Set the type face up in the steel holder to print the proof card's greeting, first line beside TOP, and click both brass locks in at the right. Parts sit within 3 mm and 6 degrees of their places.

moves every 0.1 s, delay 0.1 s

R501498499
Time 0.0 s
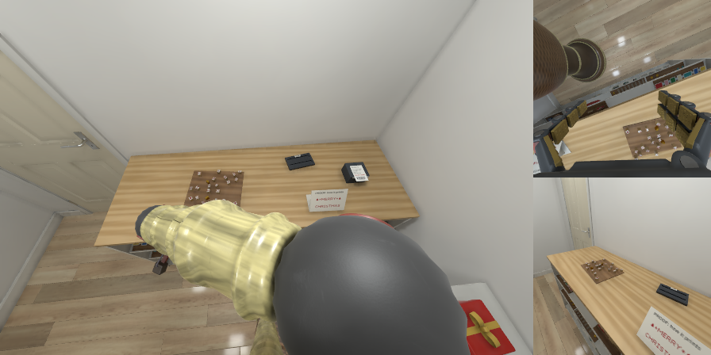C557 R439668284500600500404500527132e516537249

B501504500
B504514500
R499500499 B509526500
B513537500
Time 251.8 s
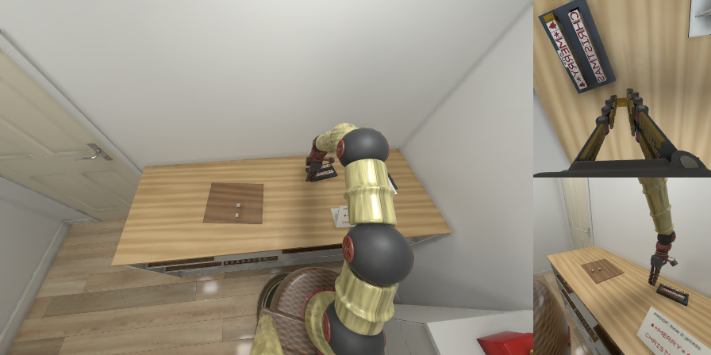C557 R567724399499600499499499400019e558582321

R563498527501489499500
R563498527501489500500
R560499525501489500500
R555502523501490499500
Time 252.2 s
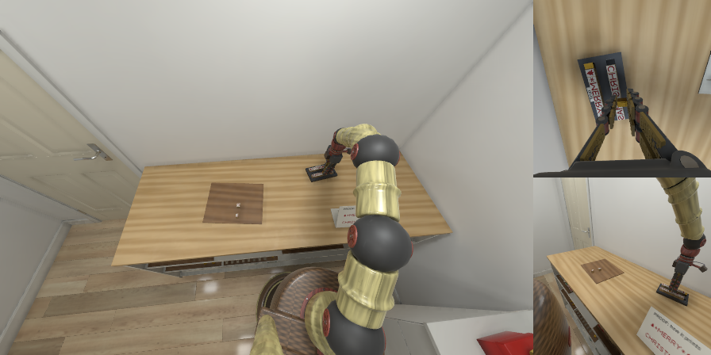C557 R594724410499600499516499401019e572593326

R544504519501492499500
R530506513501494499500
R517507506501496499500
R506506502
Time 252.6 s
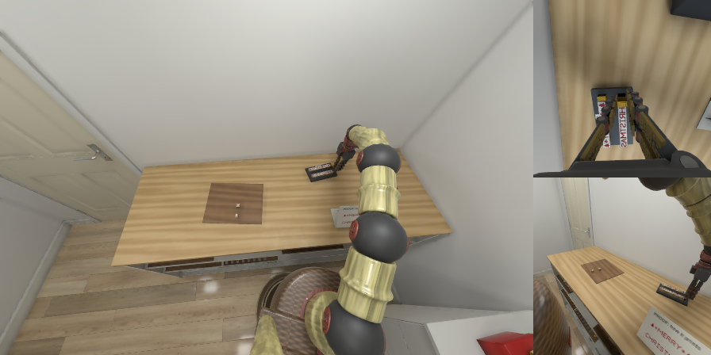C557 R610727417499600499526499404019e581605329

R501504499
R499501499
hold
R500499499
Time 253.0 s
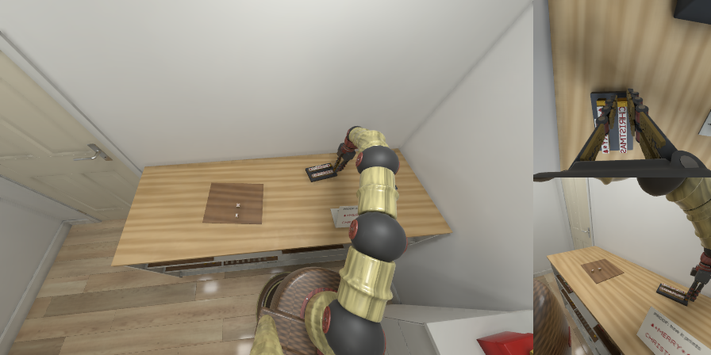C557 R611729418500600500527500404019e583608330

hold
hold
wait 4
R499500497504499501500
R498501496507498502500
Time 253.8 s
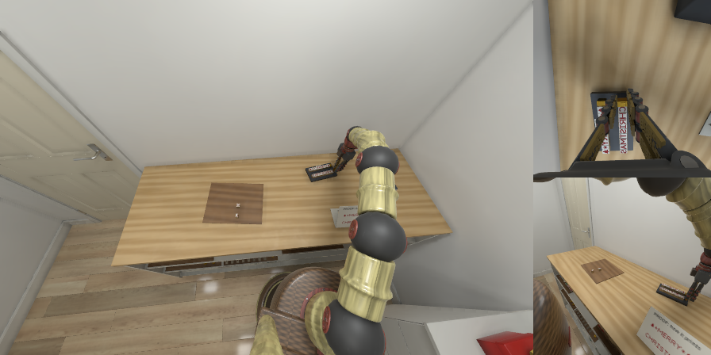C557 R611729418500600500527500404019e583608330

R497501495507498502500
R497501496506499502500
R498502497
R499502498
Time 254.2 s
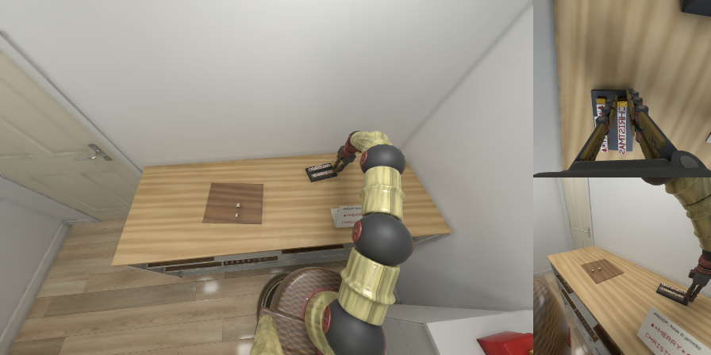C557 R610731417497600509529510405019e583603327

R499502499
R500502499
R500501499499500500500
R500501499497501499500
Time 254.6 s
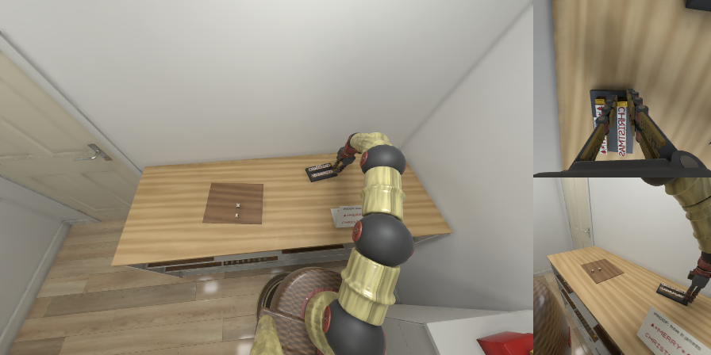C557 R610733417497599510529510405019e583604327

R500501500495501498500
R500501500495501498500
hold
R500498499
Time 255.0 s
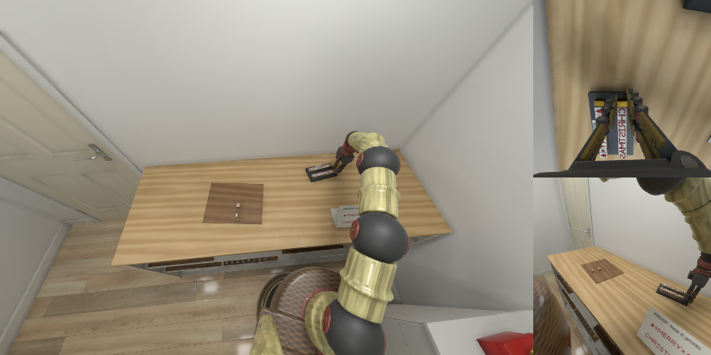C557 R610734417499600503528504404019e583608329

R500498498500500500500
hold
hold
R500499499
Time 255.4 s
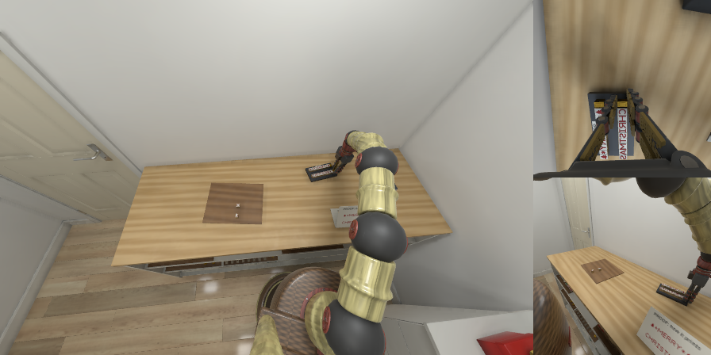C557 R610734417499600502528502404019e582609330

R500500499499501500500
R500502499
R500503499
hold
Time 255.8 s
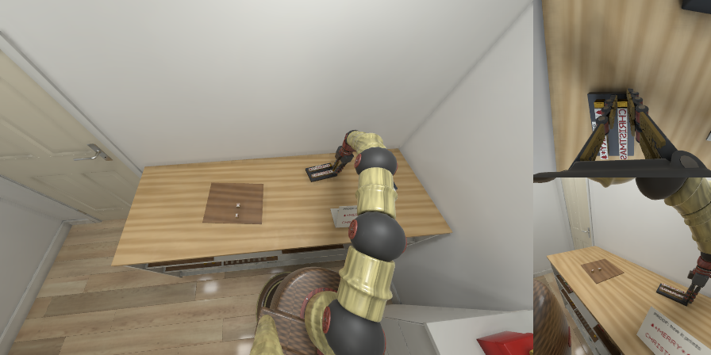C557 R610734418499600501528502404019e582610331

hold
hold
R500503499500500500515
R500503499500500500509
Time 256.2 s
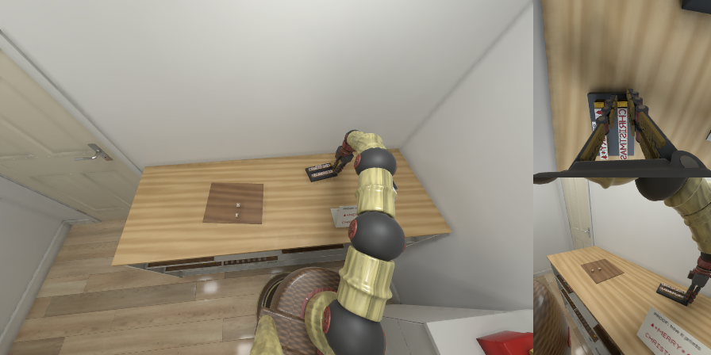C557 R610734418499600501528501404019e583611331

hold
hold
hold
hold
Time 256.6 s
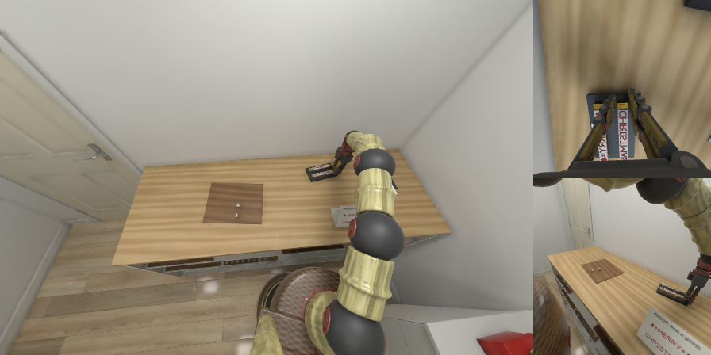C557 R610736418499600501528501404028e582612331

hold
R501496498
R501495499
R500490499
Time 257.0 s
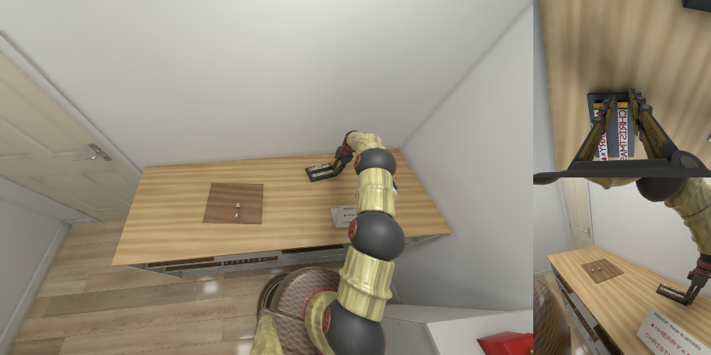C557 R610735418499600501528501404028e583611331

R499485501
R498482507
R496483514499500500500
R494488521
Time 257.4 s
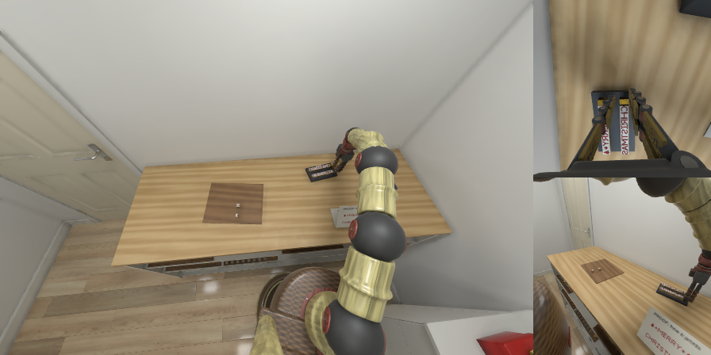C557 R610730419499600501528502404028e582608331

R493494523
R494497517
R497497508
R499497501
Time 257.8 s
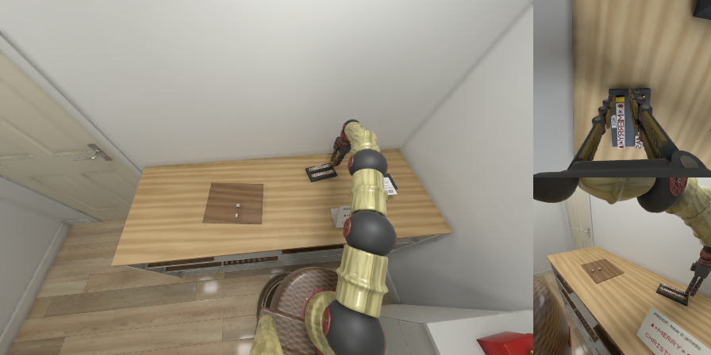C557 R607727428499600500528500404028e580617334

hold
hold
hold
hold
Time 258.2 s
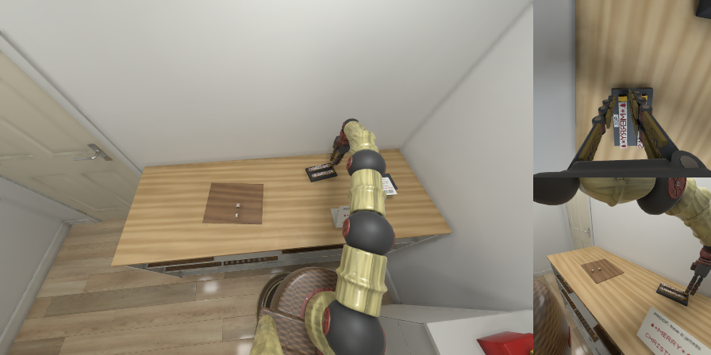C557 R607727429499600500528500404028e580617335

R501504498
R500509497500501499500
R500511497
R500509498500500500500
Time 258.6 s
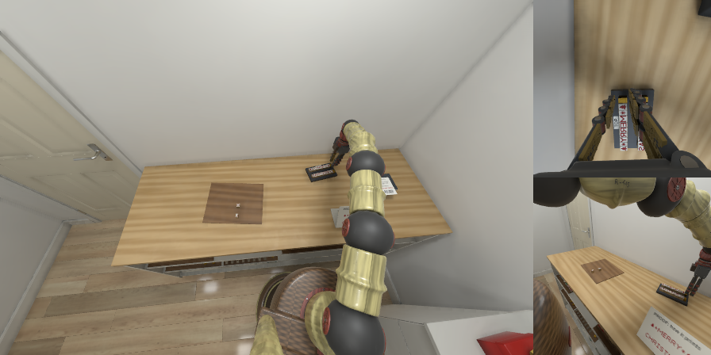C557 R607729429500600500527500404028e580619335

R500507498
R500505498
R500503498
R500502498
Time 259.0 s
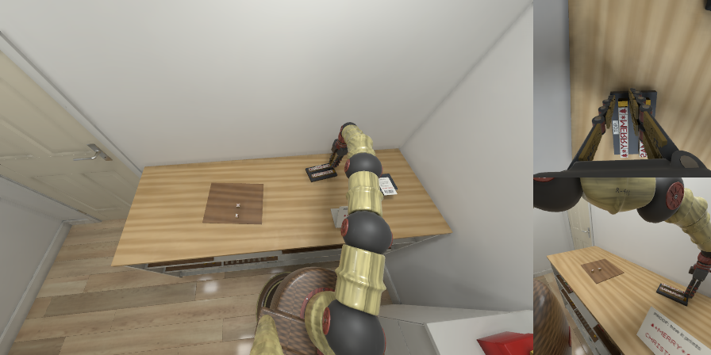C557 R607733429500600500527500404028e580622335

hold
hold
hold
hold
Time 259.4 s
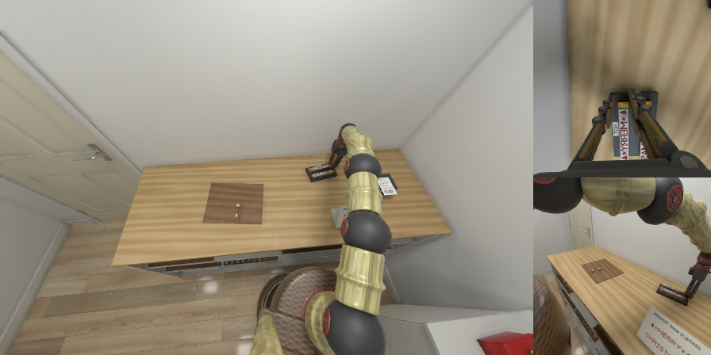C557 R607734429500600500527500404028e580623335

R500498497
hold
R500498497
hold
hold
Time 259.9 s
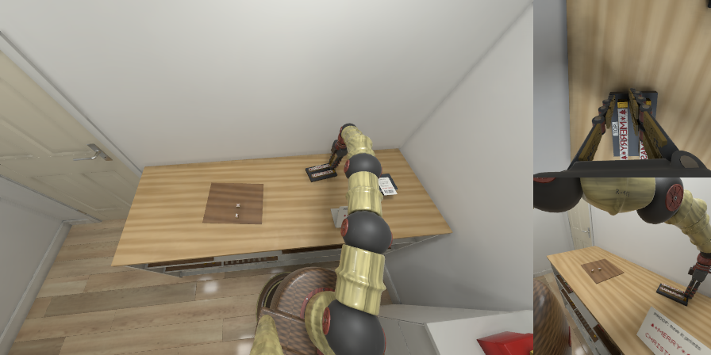C557 R607734429500600500527500404028e580623335

R500498498500500500485
hold
hold
hold
hold
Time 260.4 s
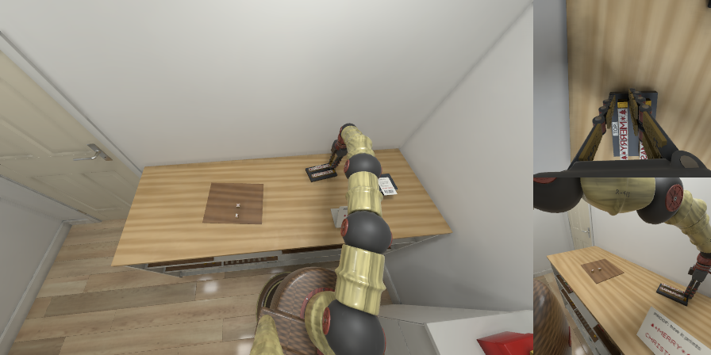C557 R607735429500600500527500404024e580623335

hold
hold
R500498498500500500493
hold
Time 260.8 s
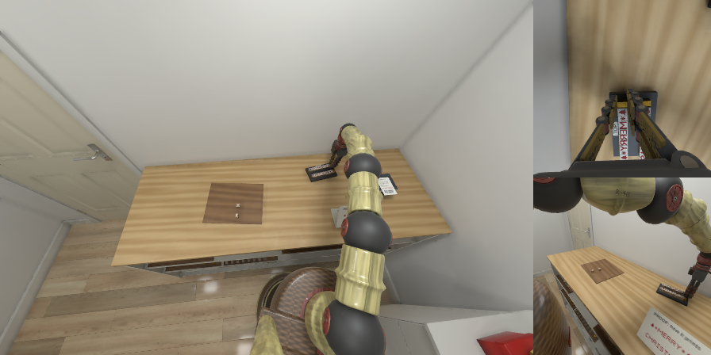C557 R607734429500600500527500404019e580623335

hold
hold
R500498498501500500504
hold
hold
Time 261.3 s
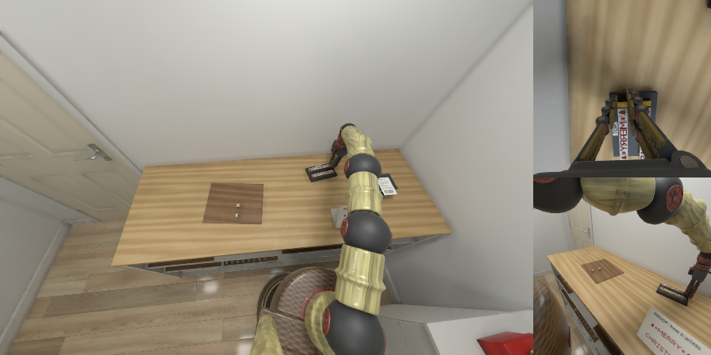C557 R607735429500600500527500404019e580623335

hold
R501499498
R501500497
R500501497501500500500
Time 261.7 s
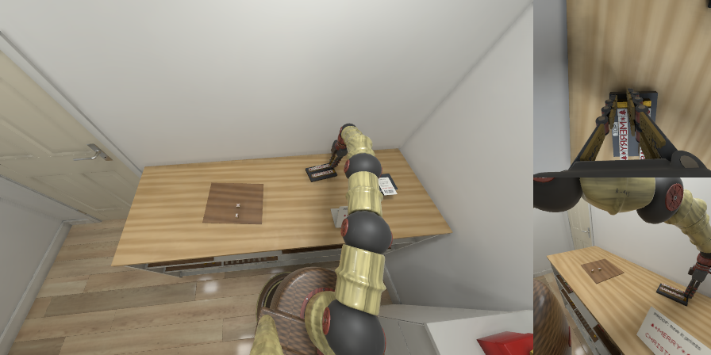C557 R607735429500600500527500404019e580623335

R500502497
R500502498
hold
hold
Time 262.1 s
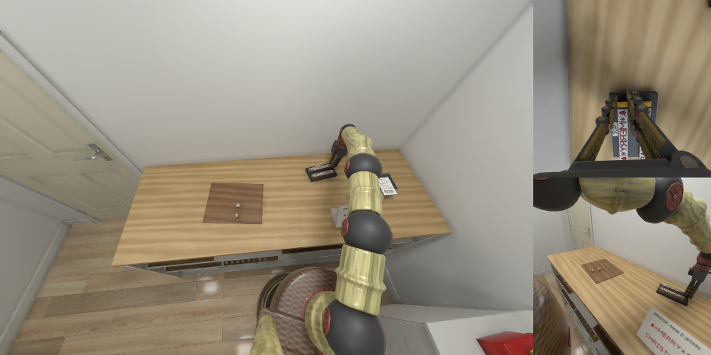C557 R607735430500600501527501404019e580623336

hold
R500501497500500500514
R500501497500500500509
hold
hold
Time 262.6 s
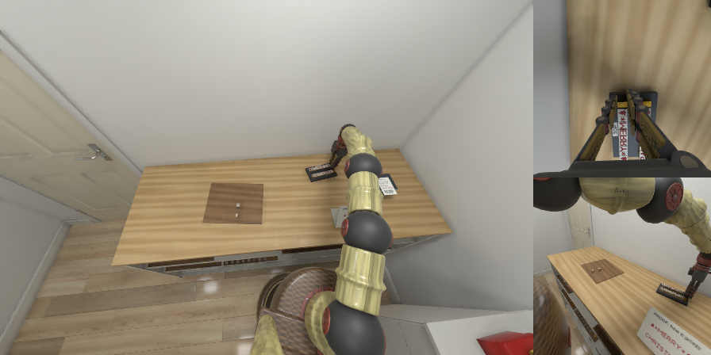C557 R607735429500600501527501404021e580623336

hold
R500497498
R500497497
R500493498
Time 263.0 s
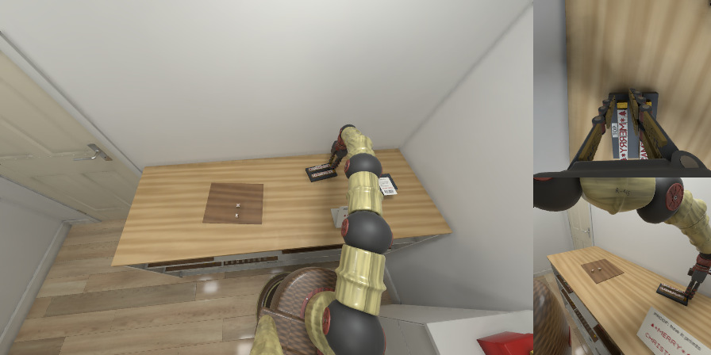C557 R607736429500600501527501404028e580623335

R500484499
R500465498
R499446498
R493436496
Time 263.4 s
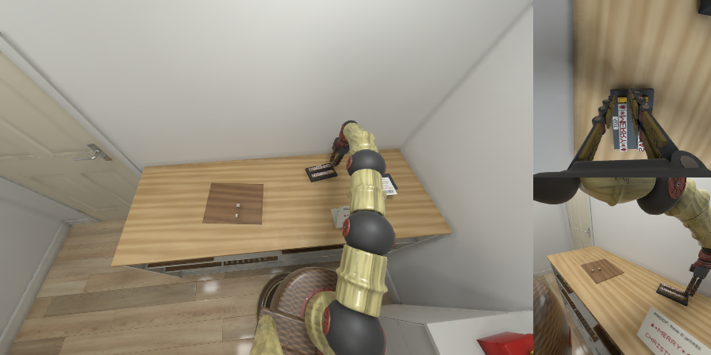C557 R607726428500600501527501404028e580617334

R483439493
R469455490
R457474488
R449490485
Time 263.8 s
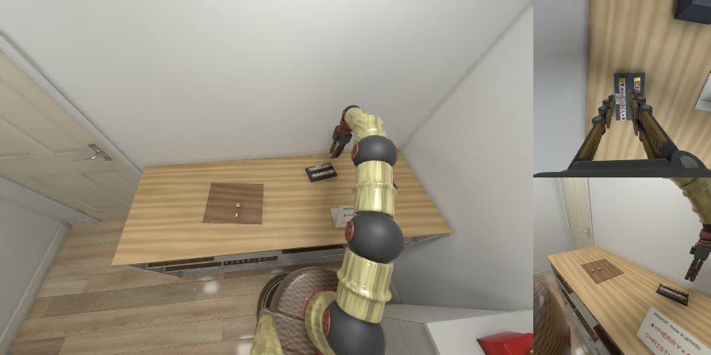C557 R597704426500600502527501404028e575597330

R447495485
R453498486
R464498488
R480498492
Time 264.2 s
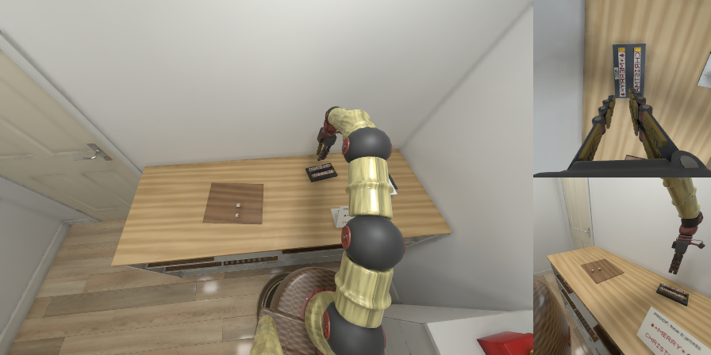C557 R577703421501600501527501404028e565587326

R491498496
R498498497
R500498498500500501500
hold
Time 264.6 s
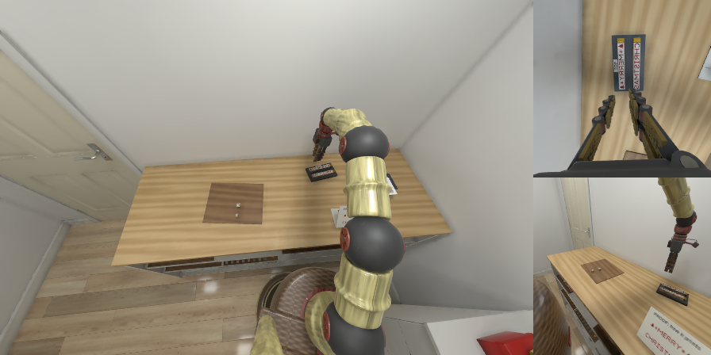C557 R572703420500600501527501404028e561585325

R500498498
hold
hold
hold
hold
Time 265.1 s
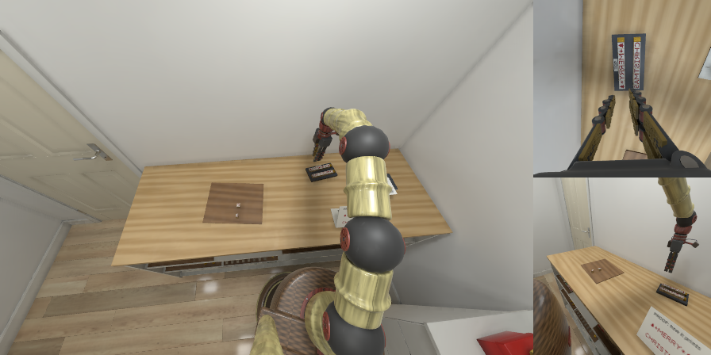C557 R572703420500600501527501404028e561585325

R501498499
R502498499
hold
hold
hold
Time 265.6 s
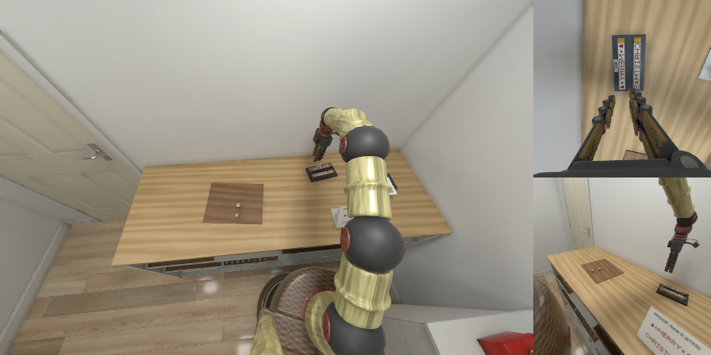C557 R573703420500600501527501404028e562585325

hold
hold
hold
hold
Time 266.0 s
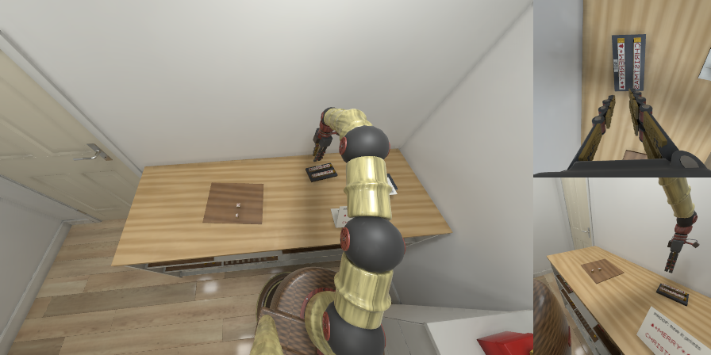C557 R573703420500600501527501404028e562585325

hold
hold
hold
hold
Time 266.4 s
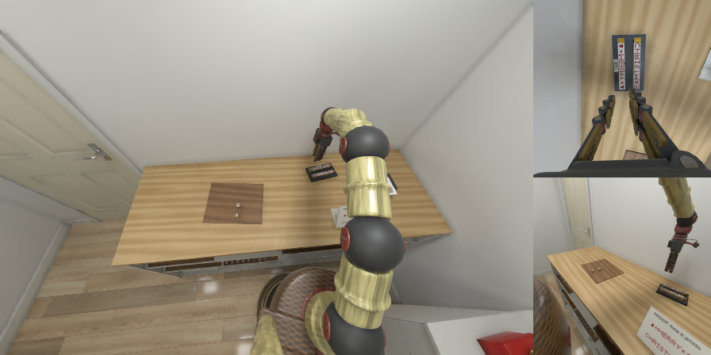C557 R573703420500600501527501404028e562585325

done
